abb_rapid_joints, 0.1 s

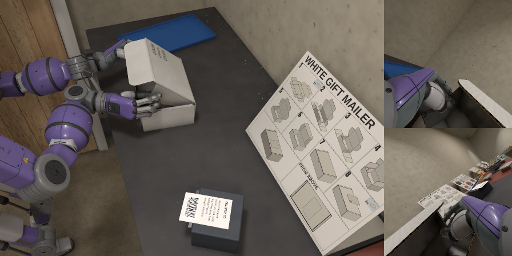R joints 53 12 -73 92 -55 -97 164, 544 -28 933, 96 17 -20, 21 -96 19, 9, tips 19 35 124, 27 62 127, 6 56 125, -12 51 120. L joints 20 8 -8 105 -49 -23 130, 576 185 936, 87 -45 -20, -48 -86 -19, 0, tips 18 -40 124, 24 -55 126, 3 -51 125, -12 -48 120. Torso joints 458. Base. Camera 391 -768 1615, 23 64 -74, 94 -35 0
T_ROB_R: MoveAbsJ [53.3,12.2,-73.2,92.3,-54.6,-96.8,164.1], vmax, fine, tool0;
T_ROB_R: g_MoveTo 8.8;
T_ROB_R: Set_thumb [18.9,35.1,124.1];
T_ROB_R: Set_index [26.9,62.1,126.7];
T_ROB_R: Set_middle [5.5,55.9,124.9];
T_ROB_R: Set_ring [-11.8,51.0,119.9];
T_ROB_L: MoveAbsJ [20.1,8.4,-8.3,104.8,-48.8,-23.4,129.5], vmax, fine, tool0;
T_ROB_L: g_MoveTo 0.0;
T_ROB_L: Set_thumb [18.1,-40.0,123.9];
T_ROB_L: Set_index [23.6,-54.6,125.6];
T_ROB_L: Set_middle [3.3,-50.8,125.0];
T_ROB_L: Set_ring [-11.7,-47.6,120.2];
Set_torso [458.4];
Set_base [0.0,0.0,0.0];

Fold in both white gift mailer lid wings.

T_ROB_R: MoveAbsJ [53.5,12.2,-73.3,92.3,-54.4,-96.5,163.9], vmax, fine, tool0;
T_ROB_R: g_MoveTo 33.5;
T_ROB_R: Set_thumb [14.9,19.2,123.1];
T_ROB_R: Set_index [23.9,73.1,123.7];
T_ROB_R: Set_middle [4.5,69.9,124.9];
T_ROB_R: Set_ring [-12.8,69.0,120.9];
T_ROB_L: MoveAbsJ [20.2,8.8,-8.7,104.4,-48.4,-23.3,129.4], vmax, fine, tool0;
T_ROB_L: Set_thumb [14.1,-63.4,112.7];
T_ROB_L: Set_index [20.0,-38.1,117.7];
T_ROB_L: Set_middle [4.4,-42.7,120.5];
T_ROB_L: Set_ring [-11.8,-47.2,120.6];
Set_base [0.1,0.2,0.0];
